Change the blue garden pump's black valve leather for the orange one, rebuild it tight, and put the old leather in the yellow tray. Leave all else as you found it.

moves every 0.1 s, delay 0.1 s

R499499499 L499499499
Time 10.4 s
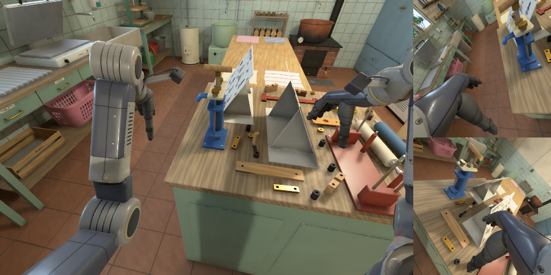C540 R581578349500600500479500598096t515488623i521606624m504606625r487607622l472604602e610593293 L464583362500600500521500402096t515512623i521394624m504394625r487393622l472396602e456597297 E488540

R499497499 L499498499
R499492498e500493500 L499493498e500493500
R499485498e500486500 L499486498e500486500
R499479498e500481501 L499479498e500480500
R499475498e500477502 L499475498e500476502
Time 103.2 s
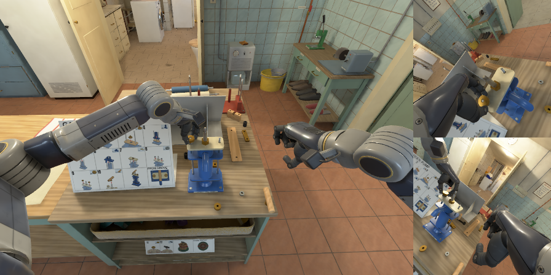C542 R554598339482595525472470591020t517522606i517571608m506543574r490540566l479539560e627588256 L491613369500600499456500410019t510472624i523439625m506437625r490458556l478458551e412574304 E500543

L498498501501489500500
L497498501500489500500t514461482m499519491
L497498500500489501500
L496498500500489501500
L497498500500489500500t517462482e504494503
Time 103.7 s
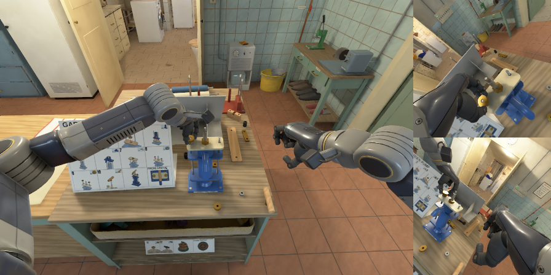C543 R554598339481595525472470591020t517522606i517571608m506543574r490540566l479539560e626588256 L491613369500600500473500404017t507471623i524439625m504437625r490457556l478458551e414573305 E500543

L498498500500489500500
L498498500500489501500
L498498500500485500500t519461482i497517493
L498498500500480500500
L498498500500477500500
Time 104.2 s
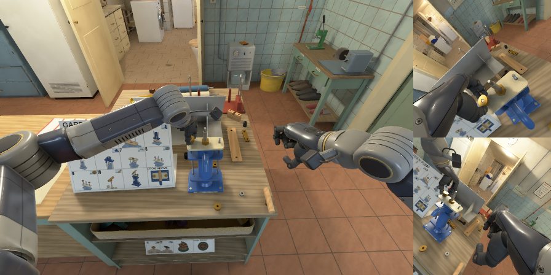C543 R554598339482595525472470591020t517522606i517571608m506543574r490540566l479539560e627588256 L490614369501600499495499400018t511471624i524439625m503438625r490457556l478458551e417572307 E500543

L500499499500476500500t512461481i496520491m502515492e519495509
L502499499500477501500t505461481m502512494
L503499499500477501500
L503499499500477500500t501462482i496522491
L503499500501477500500e525495508
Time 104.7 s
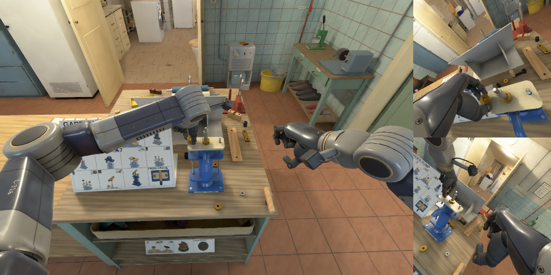C542 R554598339482595525472470591020t517522606i517571608m506543574r490540566l479539560e627588256 L490614369500600499538499408017t522471624i524436625m505441624r490457556l478458551e427570312 E500543

L503499500500482500500t500462482
L503499500500491500500
hold
L502499500t500462482
hold
L500500499500500500500
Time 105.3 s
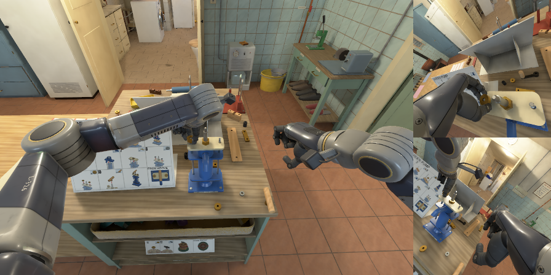C542 R554598339482595525472470591020t517522606i517571608m506543574r490540566l479539560e627588256 L490614369500600500557500418018t520471624i523436625m505440624r490457556l478458551e434569314 E500543

hold
Lt499463482
hold
L499499499500500500500
hold
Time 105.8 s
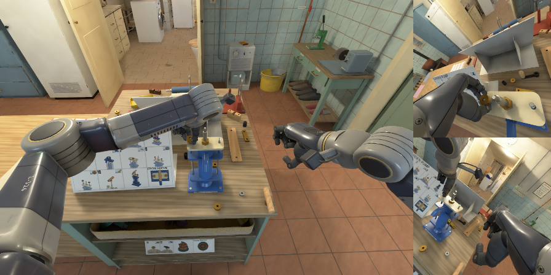C542 R554598339481595525472470591020t517522606i517571608m506543574r490540566l479539560e627588256 L490614369500600500558500418018t519471624i523436625m505440625r490457556l478458551e434569314 E500543

Lt499462482
hold
Lt498462482
hold
hold
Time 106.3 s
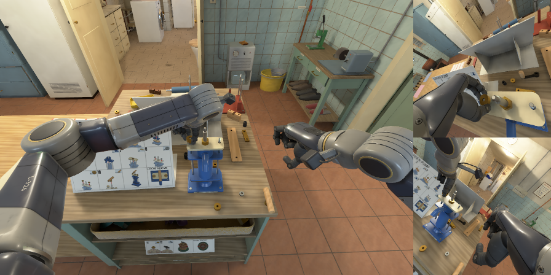C543 R554598339481595525472470591020t517522606i517571608m506543574r490540566l479539560e626588256 L490614369500600500558500418018t517471624i523436625m505439625r490457556l478458551e434569314 E500543

hold
Lt499469487i498518493m501513494
Lt500488497i499507498m501505498
Lt501501500i499499500m499500500
Lt501502500i499497500m499498500
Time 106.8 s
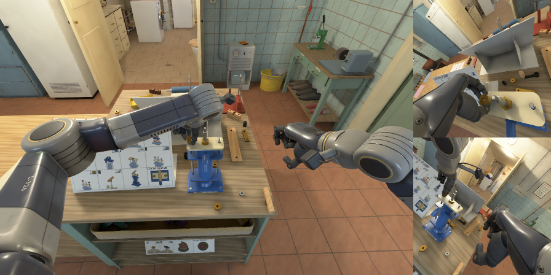C543 R554598339481595525472470591020t517522606i517571608m506543574r490540566l479539560e626588256 L490614369499600500558500418019t515472624i525437625m506438625r490457556l478458551e434569314 E500543

Lt501502500i499496500m499497500
Lt500503500i500496500m500496500
Lt499510499i500490500m501489500r500501502l500501501
Lt499517499i500483500m501482500r500502506l501502505
Lt499519500i500480500m501478500r500501505l500502504
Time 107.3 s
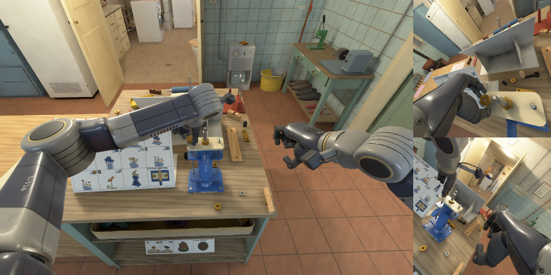C543 R554598339482595525472470591020t517522606i517571608m506543574r490540566l479539560e627588256 L489613369499600500558500418036t516480624i524427626m505430625r490458557l478458551e434569314 E500543

Li500486500m501484500r500501503l501502506
Lr500502504
Ll501501504
L499500499500502500500
L500499499500515499500r500500502
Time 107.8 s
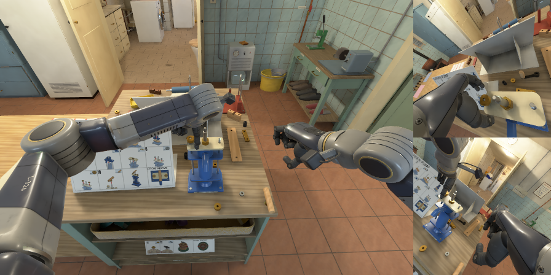C543 R554598339481595525472470591020t517522606i517571608m506543574r490540566l479539560e627588256 L489613369499600500557500418070t515496624i524411626m506411625r490461564l479461559e434569314 E500543

L501498500500530499500
L500498500500537500500r500499501e468501489
L499498500500536500500r500499501
L499500506500523499500
L499503514501509499500
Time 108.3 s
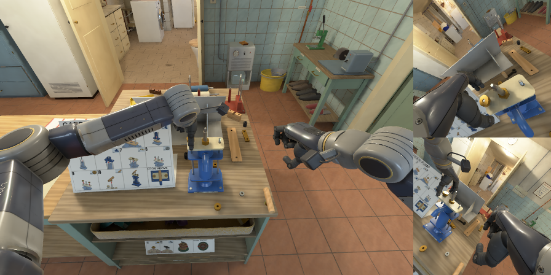C543 R554598339482595525472470591020t517522606i517571608m506543574r490540566l479539560e627588256 L490613370499600499507499400071t515496624i524411626m506411625r490460566l479461559e422570310 E500543

L502502520
L505500520
L505499515t500499500
L503498510t501493501e509496504
L500498509t499489501
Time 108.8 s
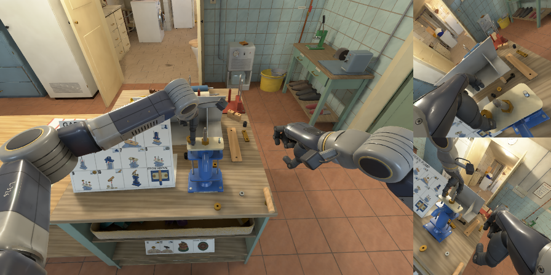C542 R554598339481595525472470591020t517522606i517571608m506543574r490540566l479539560e626589256 L492614379500600499503499400078t517504624i524411626m506411625r490460566l479461559e425571311 E500543

L498499509t497488501
L495499509t496486501
L492499508t494486500
L489499505t492489500
L488499501500500500500t491494499
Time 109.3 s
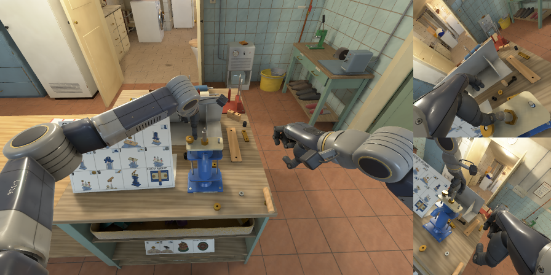C543 R554598339481595525472470591020t517522606i517571608m506543574r490540566l479539560e626589256 L492614383500600500503500400065t520490625i524411626m506411625r490460566l479461559e426570312 E500543

L489499497t492500499
L491499495t494504500
L493500493t496508500
L494501492t498510500
L496500490t500512500
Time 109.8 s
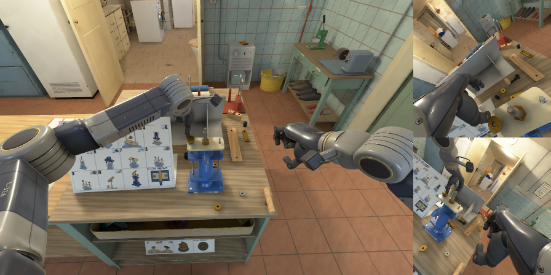C543 R554598339482595525472470591020t517522606i517571608m506543574r490540566l479539560e627588255 L488614382500600500503500400059t511485624i524411626m506411625r490460566l479461559e424570310 E500543

L499500489t502514500
L503500489t504515500
L506500491t507514499
L508500492t509512499
L510500494t511507500
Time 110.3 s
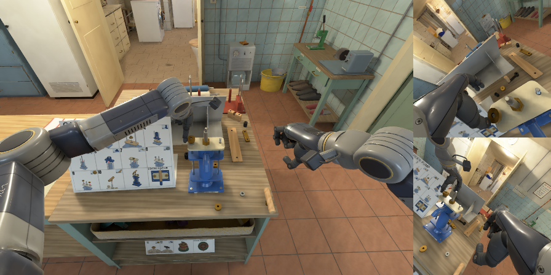C543 R554598339482595525472470591020t517522606i517571608m506543574r490540566l479539560e627589255 L488614379500600500503500400073t507499623i524411626m506411625r490460566l479461559e422571309 E500543

L511499498t512502501e508495504
L510498502t511498501
L508498505t509494501
L506498506t505492501
L501498507t501491501
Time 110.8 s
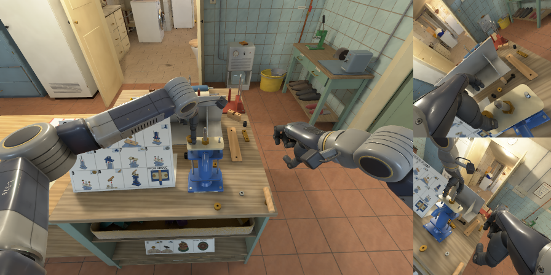C542 R554598339481595525472470591020t517522606i517571608m506543574r490540566l479539560e626588256 L492613379500600500503500400078t521504624i524411626m506411625r490460566l479461559e425570311 E500543

L499498506t498491500
L496499506t496492500
L493499505t494493500
L491500503t493496500
L490500502t491497500
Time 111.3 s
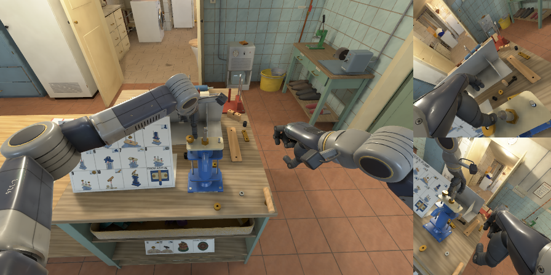C543 R554598339481595525472470591020t517522606i517571608m506543574r490540566l479539560e626588256 L492613382500600500503500400068t523494624i524411626m506411625r490460566l479461559e426569312 E500543

L491501501t489499500
L493501499t487502500
Lt488505500
Lt490507500
Lt493509499
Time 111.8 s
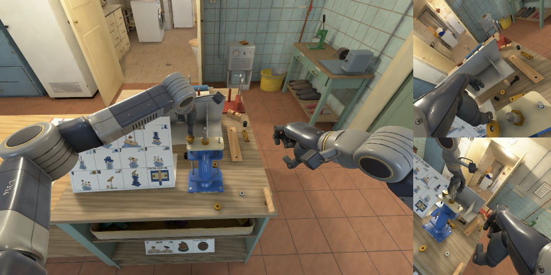C543 R554598339482595525472470591020t517522606i517571608m506543574r490540566l479539560e626588255 L490613383500600500504500400062t514488625i524411626m506411625r490460566l479461559e426569311 E500543

Lt495511499
Lt497512499
L497500495t499513499
L494500493t501514499
L494500490t502515499
